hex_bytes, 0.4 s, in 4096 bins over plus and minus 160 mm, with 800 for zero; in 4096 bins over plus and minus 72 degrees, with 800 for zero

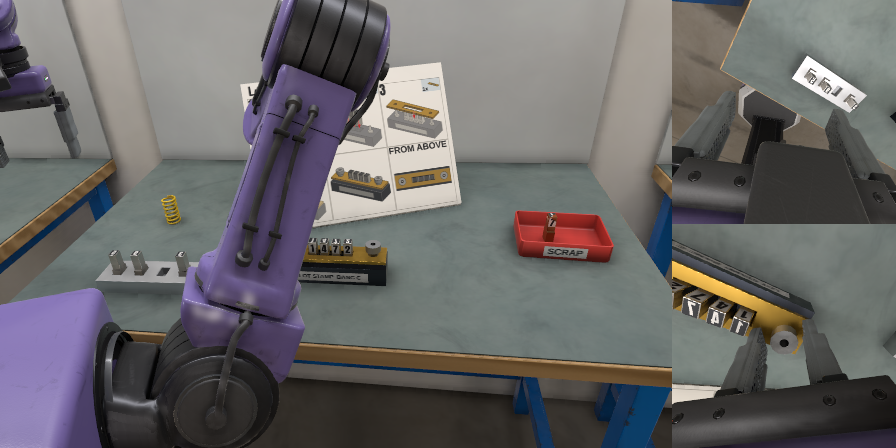R -106 452 701, 1 100 0, -89 1 -45, 38. L -474 270 702, 0 100 0, 97 0 25, 94. Camera 519, -3 52 86, 100 5 0

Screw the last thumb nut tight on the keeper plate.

800800800800800800A18800800800800800800000
